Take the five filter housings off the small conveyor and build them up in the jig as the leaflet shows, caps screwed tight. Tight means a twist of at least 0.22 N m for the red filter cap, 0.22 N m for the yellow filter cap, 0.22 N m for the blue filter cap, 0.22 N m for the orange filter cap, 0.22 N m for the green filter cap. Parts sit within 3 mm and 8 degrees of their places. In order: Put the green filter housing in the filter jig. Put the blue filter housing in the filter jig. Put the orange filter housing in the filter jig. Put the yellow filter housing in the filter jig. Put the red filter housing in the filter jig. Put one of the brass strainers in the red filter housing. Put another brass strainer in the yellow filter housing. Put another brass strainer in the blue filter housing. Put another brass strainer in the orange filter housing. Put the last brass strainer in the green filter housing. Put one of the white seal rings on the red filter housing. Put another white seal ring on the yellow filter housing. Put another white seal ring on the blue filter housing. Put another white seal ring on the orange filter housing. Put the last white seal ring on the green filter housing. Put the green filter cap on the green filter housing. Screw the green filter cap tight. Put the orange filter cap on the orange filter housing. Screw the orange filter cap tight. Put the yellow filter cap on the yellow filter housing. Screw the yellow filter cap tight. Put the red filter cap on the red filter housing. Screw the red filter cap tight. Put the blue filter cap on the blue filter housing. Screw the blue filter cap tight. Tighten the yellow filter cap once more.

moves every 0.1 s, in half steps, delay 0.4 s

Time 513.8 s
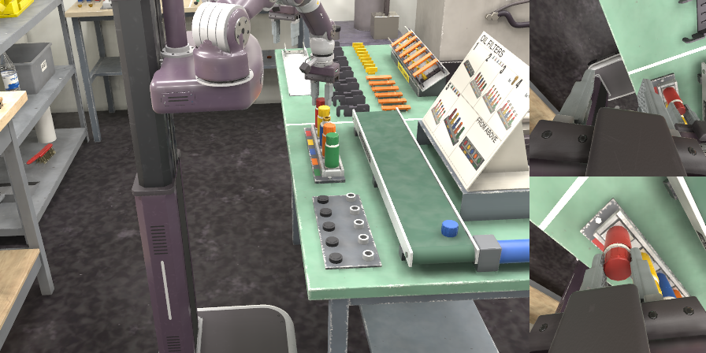C529 R534678695500600500576500435033e507579647 L507645747500600500587500450057e490527717

R498502498500618498500
R498502498500616498500
R498502498500616500500
R498502498498616500500
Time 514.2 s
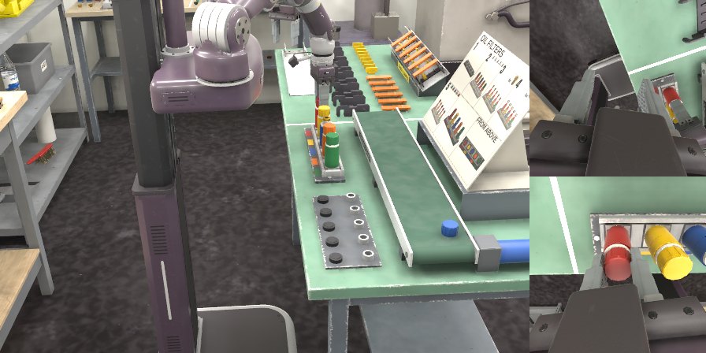C529 R534678695500600500490500401033e507579647 L507645747500600500587500450057e490527717

R498502498498618500500
R499502496500618500500
R497502495500618498500
R498500498498610500500
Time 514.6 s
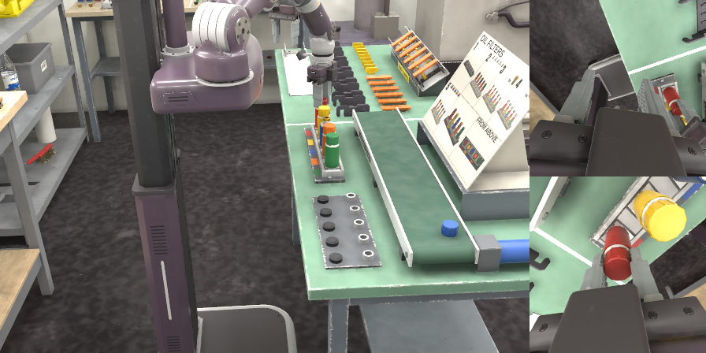C529 R534678695500600500425500434033e507579647 L507645747500600500587500450057e490527717

R498500498498572500500
hold
hold
R498500498502502500500
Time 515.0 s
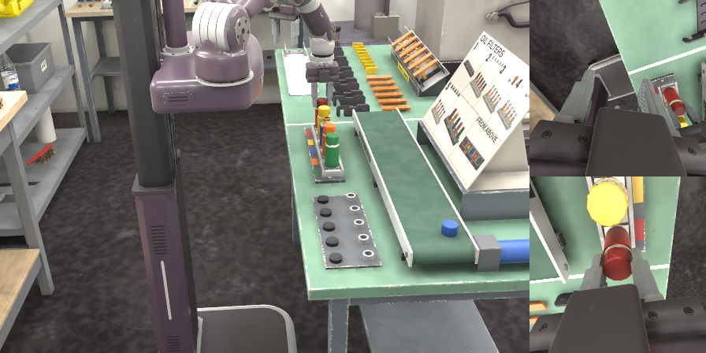C529 R534679695500600500401500510034e507579647 L507645747500600500587500450057e490527717

hold
hold
R498500498500502500516
hold
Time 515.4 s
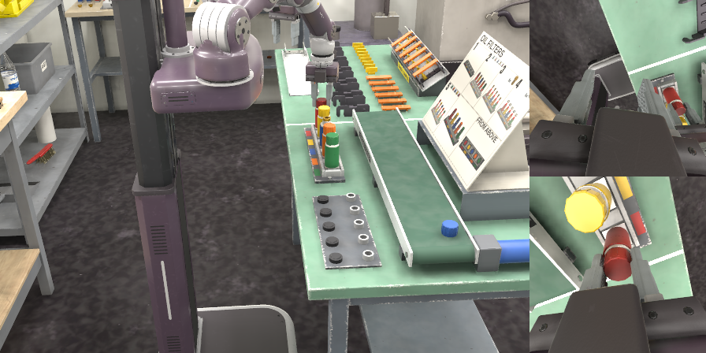C529 R534679695500600500402500522033e507579647 L507645747500600500587500450057e490527717

hold
R498496500
R498492498
R498474498
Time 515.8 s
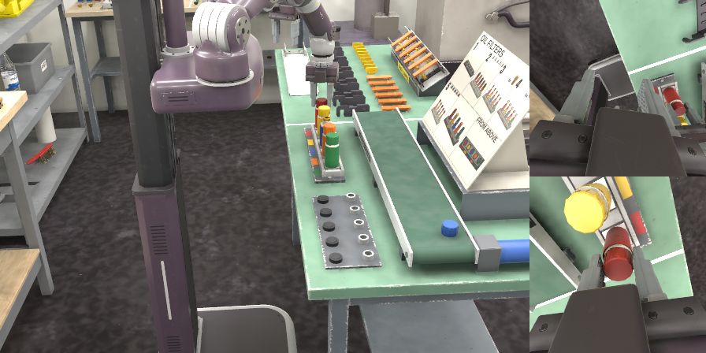C529 R534679695500600500403500523049e507579647 L507645747500600500587500450057e490527717

R499452496500498500500
R502440482500494500500
R509438463500486500500
R521456432500476500500
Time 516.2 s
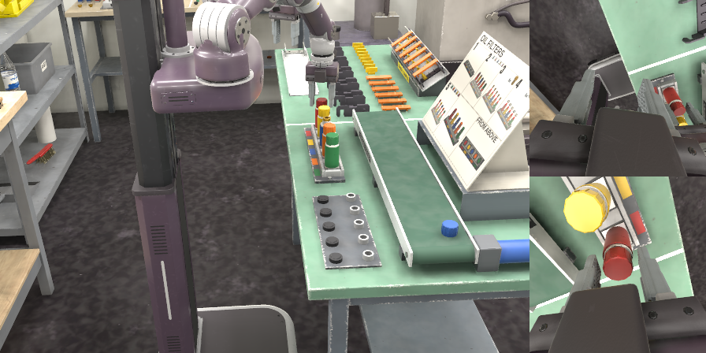C529 R534677695500600500403500523049e507578647 L507645747500600500587500450057e490527717

R531478405500464502500
R540494386498458502500
R543500379498456500500
R541504376500458500500
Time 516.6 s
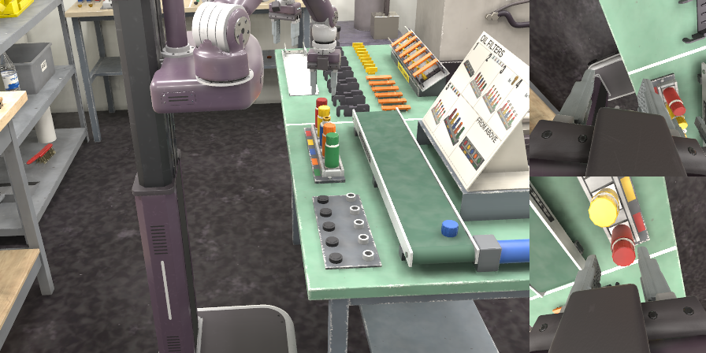C529 R537666685500600501400500510049e508564642 L507645747500600500587500450057e490527717

R541504376500458500500
R541506376498460500500
R541506376498462500500
R543508377498464500500
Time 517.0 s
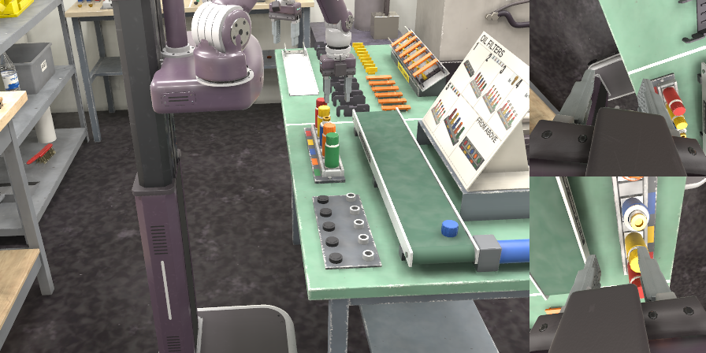C529 R546666661500600501402500479049e515555630 L507645747500600500587500450057e490527717

R543508377498464500500
R541510376498464500500
R541510376498466500500
R543510377500466500500
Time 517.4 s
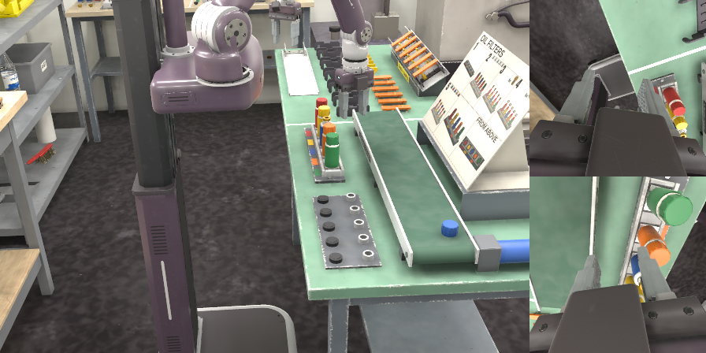C529 R554667638500600501410500456049e523552616 L507645747500600500587500450057e490527717

R543510377500466500500
R543510377498466500500
R543510377498466500500
R543510377498464498500
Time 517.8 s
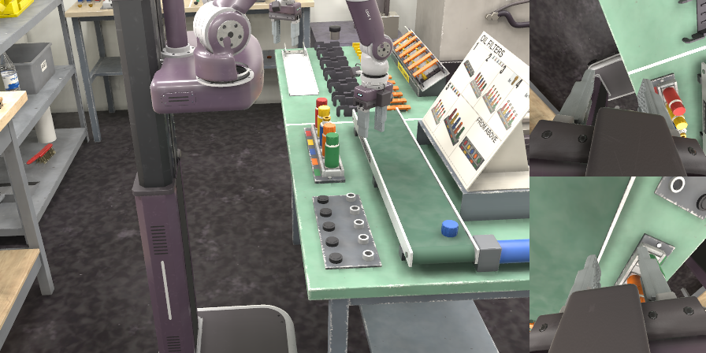C529 R563670613500600501424500435049e530552600 L507645747500600500587500450057e490527717

R543510377498464498500
R543512377498462500500
R545512375498462500500
R543512375498460498500
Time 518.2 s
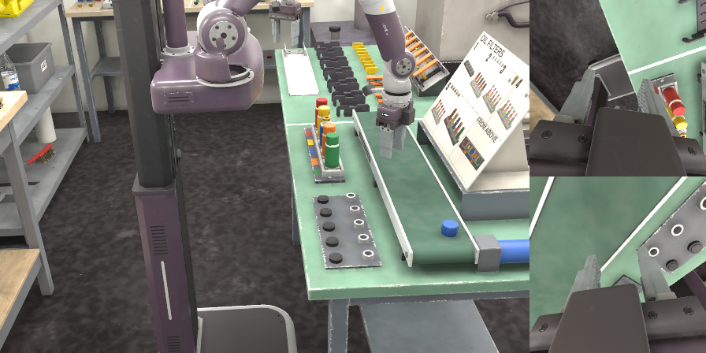C529 R574672584500600501445501416049e536555584 L507645747500600500587500450057e490527717

R543510377500458498500
R543510379500456498500
R542510383498456498500
R536510400498462498500
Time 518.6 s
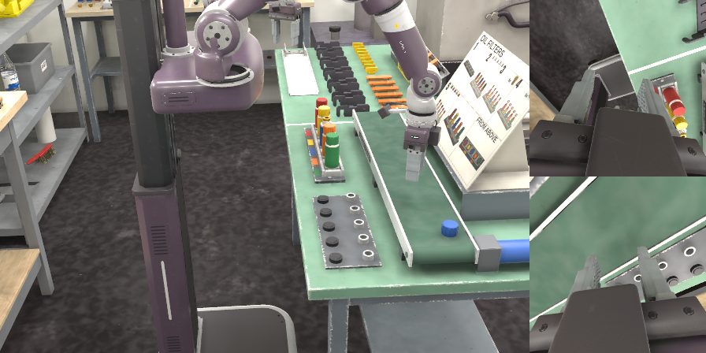C529 R583675559500600501471501404049e540562568 L507645747500600500587500450057e490527717

R527508423498470500500
R514504455
R504500482498494498500
hold
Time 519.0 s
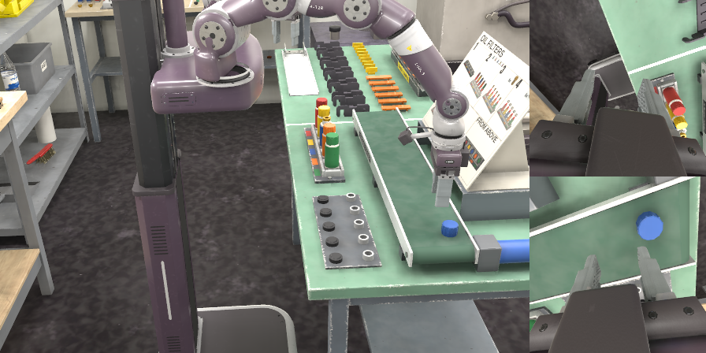C529 R590676538500600501497501400049e541573554 L507645747500600500587500450057e490527717

hold
hold
hold
hold
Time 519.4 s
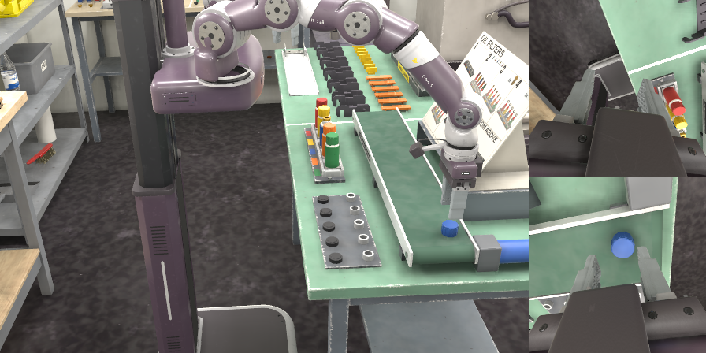C529 R592677533500600501504501400049e541577552 L507645747500600500587500450057e490527717

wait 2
R497514494
R497530490
R497544490
R497548494
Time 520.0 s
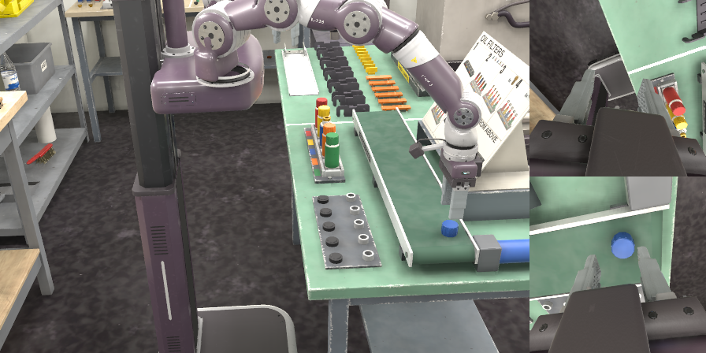C529 R592677533500600500504500400049e541576552 L507645747500600500587500450057e490527717

R496542497
R498526500
R498510500
R498502500
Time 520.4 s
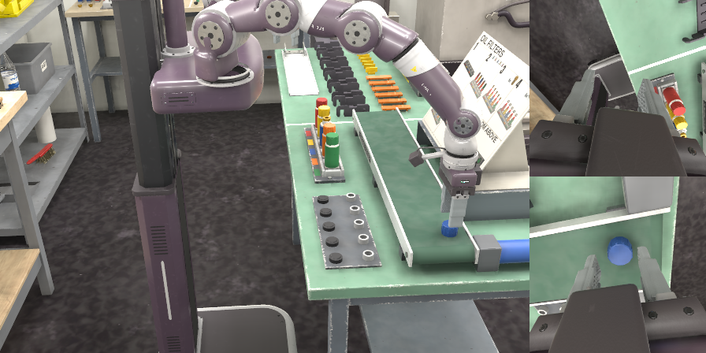C529 R592684531500600500504500400049e542585550 L507645747500600500587500450057e490527717

hold
R498498500500500500460
R498498500500500500460
R498498500500500500460
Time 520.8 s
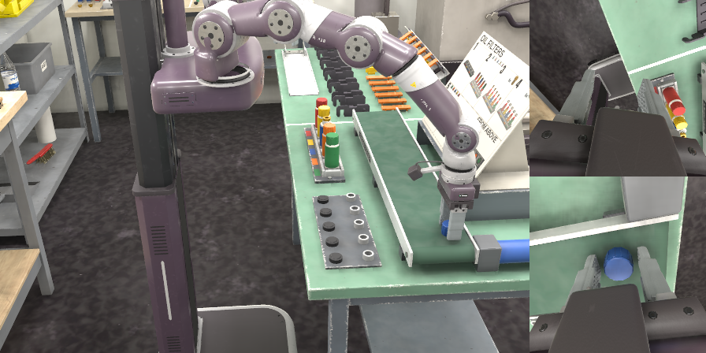C529 R592689531500600500504500400049e542588550 L507645747500600500587500450057e490527717

R498498500500500500490
R498496500500500500490
R498480500500500500490
R498460500
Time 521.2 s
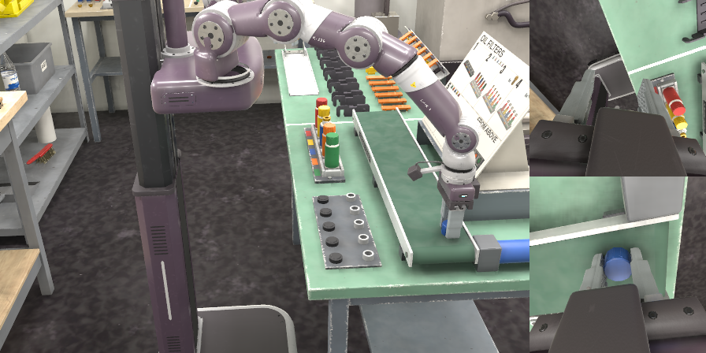C529 R592689531500600500504500400033e542588550 L507645747500600500587500450057e490527717

R498440500
R498430500
R498436500
R498450500
R498472500
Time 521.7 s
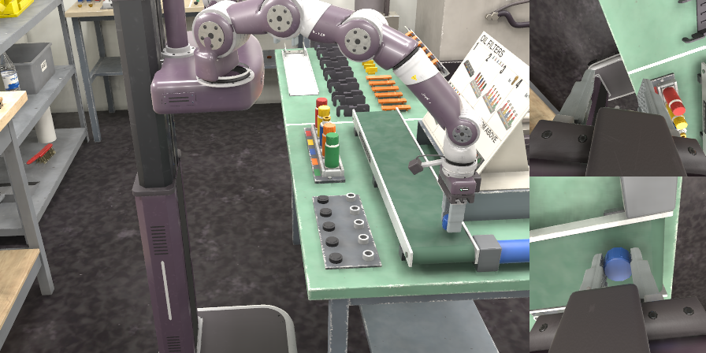C529 R592682531500600500504500400033e542581551 L507645747500600500587500450057e490527717

hold
hold
R486496526500480500500
R470492558500456498500
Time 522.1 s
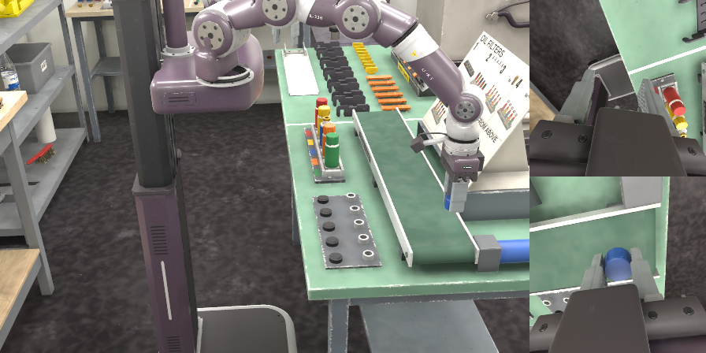C529 R592672531500600500504500400033e541573551 L507645747500600500587500450057e490527717

R455488591500434498500
R446488612500420500500
R443488621500410502500
R443488623502406502500
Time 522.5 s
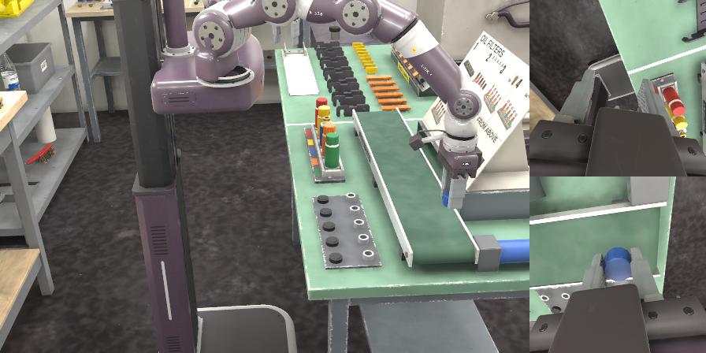C529 R589671539501600500525500403033e540568554 L507645746500600500587500450057e490527717

R443490621502404502500
R443490621502402502500
R443490621502400502500
R443488621504398503500
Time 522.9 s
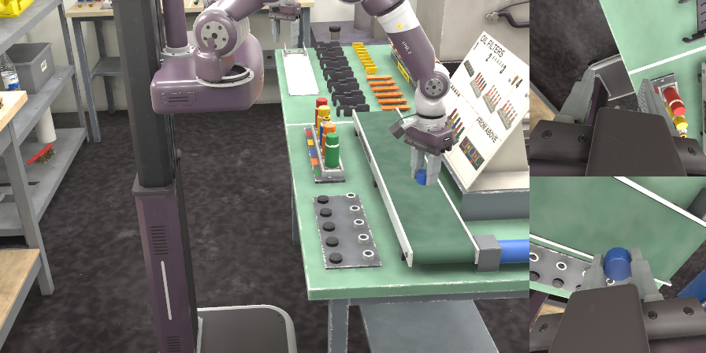C529 R578669565501600499579499438033e537557568 L507645747500600500587500450057e490527717

R443488621504396503500
R443490621504394503500
R443490619502392500500
R443490619502392500500
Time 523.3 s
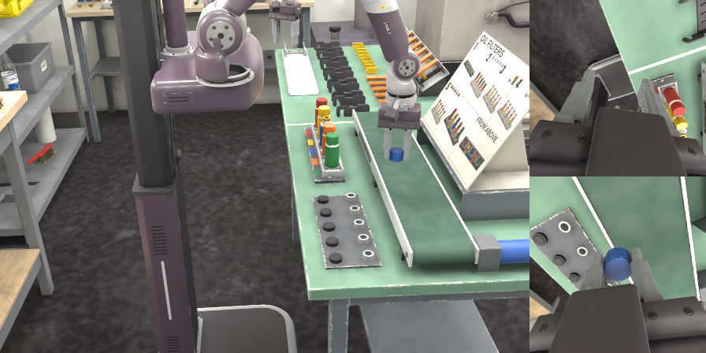C529 R568668587500600499600500498033e533550585 L507645747500600500587500450057e490527717

R443490621504392503500
R443490621504392503500
R445490622504394503500
R445490622502394502500
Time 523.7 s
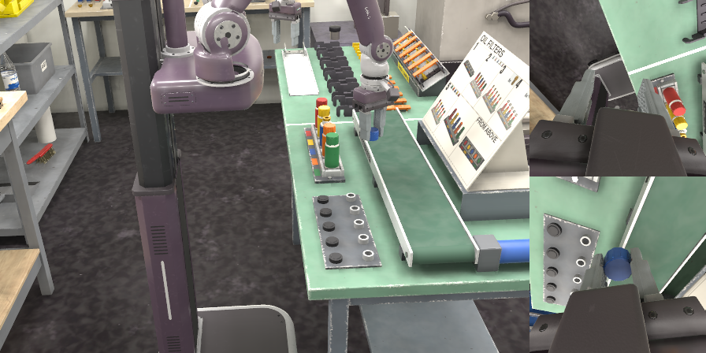C529 R557666613501600499573500568033e526547601 L507645747500600500587500450057e490527717

R445490620502396502500
R446490616504400503500
R454492601504416503500
R465494576504436501500
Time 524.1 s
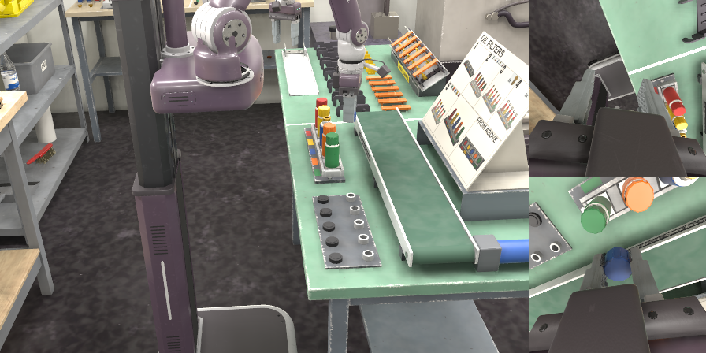C529 R544664642500600499494501600033e517547617 L507645747500600500587500450057e490527717

R480496542502464500500
hold
R498498500
hold
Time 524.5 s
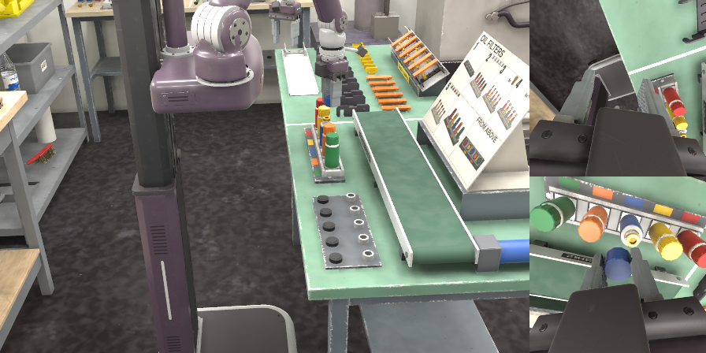C529 R536662660500600499446501584033e510549628 L507645747500600500587500450057e490527717

hold
hold
R498510498
R498526498
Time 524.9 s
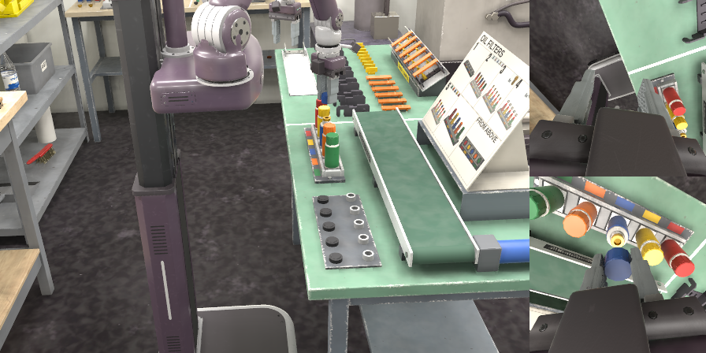C529 R535662662500600500441500581033e509549629 L507645747500600500587500450057e490527717

R498544498
R498554498
R498550498
R498540498
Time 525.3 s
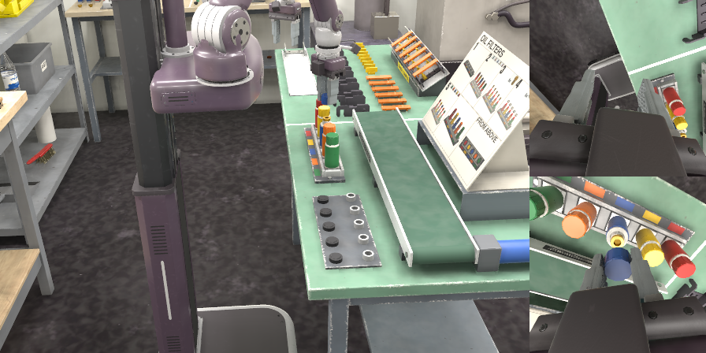C529 R535666662500600499441500581033e510551630 L507645747500600500587500450057e490527717

R498528498
R496518497502508500500
R496514497502548498500
R497512495500592498500
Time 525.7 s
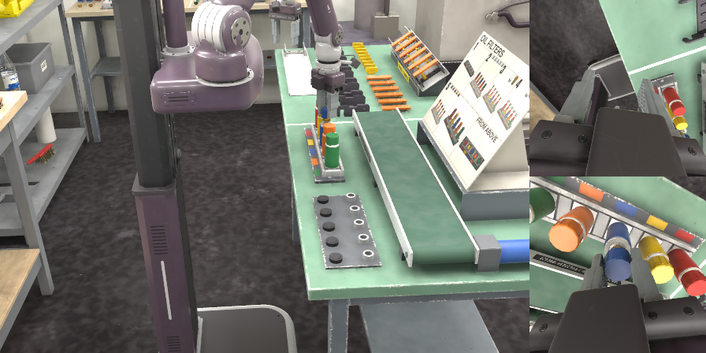C529 R535675662500600499441500581033e512559633 L507645747500600500587500450057e490527717

R496508497498616500500
R496504497498622502500
R496504497500622500500
R496504499500622500500
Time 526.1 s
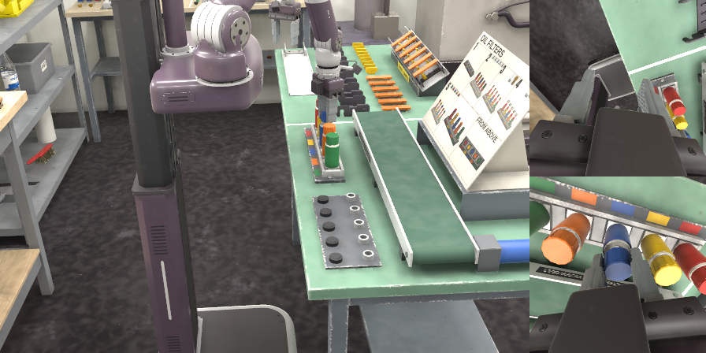C529 R535677662501600501471500596033e512561633 L507645747500600500587500450057e490527717

R498504500500622500500
R498504500500620500500
R500504500500620500500
R500504500500622500500
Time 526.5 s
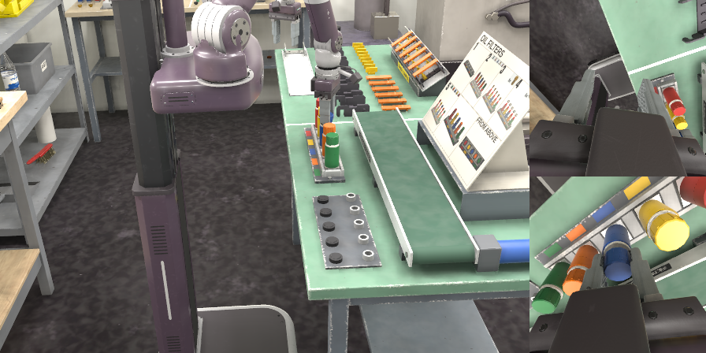C529 R535678662501600500556500583033e512561633 L507645747500600500587500450057e490527717

R500502500502622500500
R500502500502622498500
R502502500500622498500
R502502500500622498500
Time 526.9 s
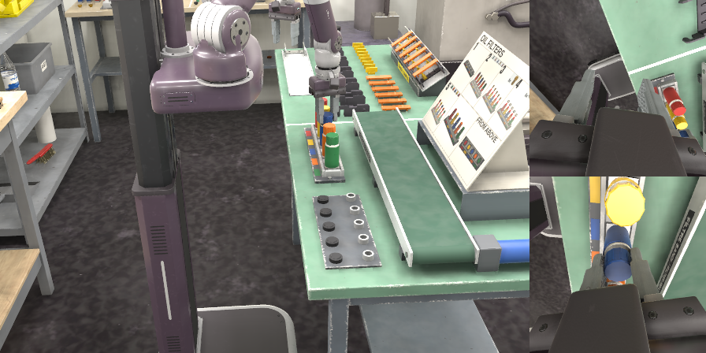C529 R535678662500600499599500510033e512562634 L507645747500600500587500450057e490527717

R502502500500620498500
R500502498500620498500
R500502498500622498500
R500502498500622498500
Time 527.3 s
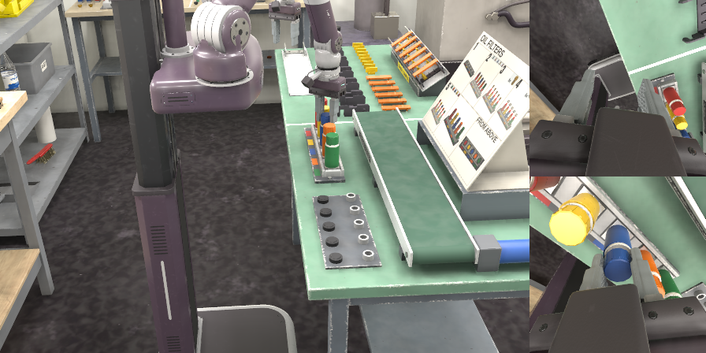C529 R535678662500600499571500429033e513562634 L507645747500600500587500450057e490527717

R498502498500622498500
R499502496498620498500
R499502496498620498500
R498502498498622498500
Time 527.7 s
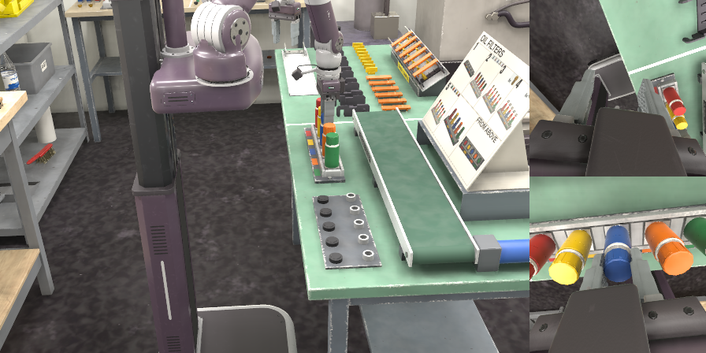C529 R535678662499600500490500400033e513562633 L507645747500600500587500450057e490527717

R498502498498622500500
R498502498500620500500
R498502498500620500500
R498502498498614500500
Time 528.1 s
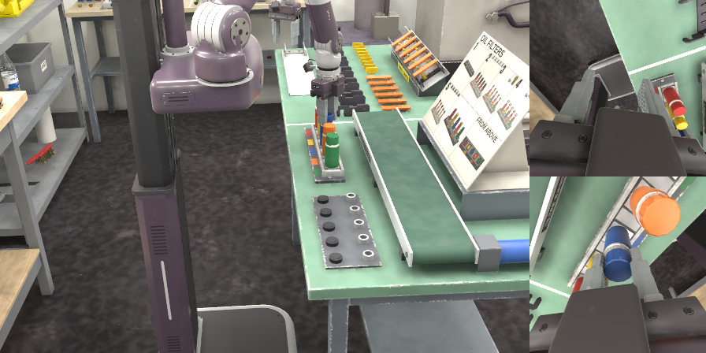C529 R535678662500600500417500444033e513562633 L507645747500600500587500450057e490527717

R498502498498572500500
R498502498500528500500
hold
hold
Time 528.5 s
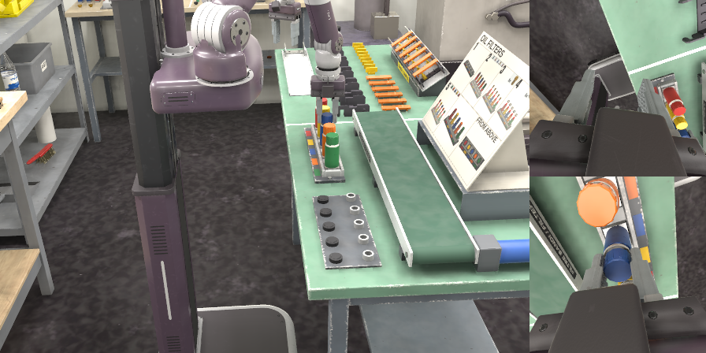C529 R535678662500600500404500527033e513562633 L507645747500600500587500450057e490527717

R498502498500500500516
hold
hold
hold
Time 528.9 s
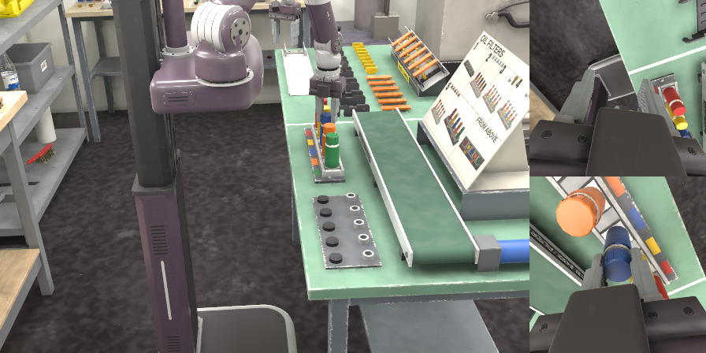C529 R535678662500600500408500539033e513562633 L507645747500600500587500450057e490527717

R498496498500492500500
R498496498500452500500
R498496498500408500500
R498496500500388500500
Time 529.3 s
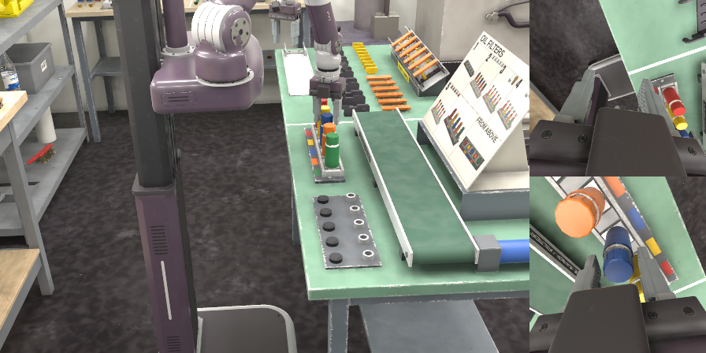C529 R535679662500600500408500539049e513562633 L507645747500600500587500450057e490527717

R498496500500384502500
R498496498502382502500
R498498498502382502500
R498498498502384500500
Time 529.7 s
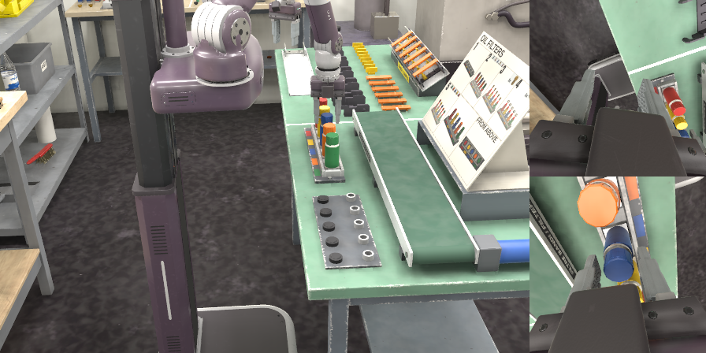C529 R535678662500600500403500474049e512562634 L507645747500600500587500450057e490527717

R498496498500384500500
R498496498500384500500
R498498498500384502500
R498500498500384502500
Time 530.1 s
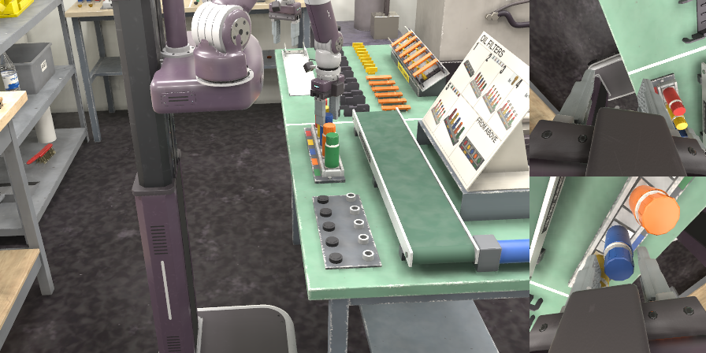C529 R535678662500600500447500415049e513561633 L507645747500600500587500450057e490527717

R498498498502382500500
R498498498502382500500
R498498498500384500500
R498500498500384500500
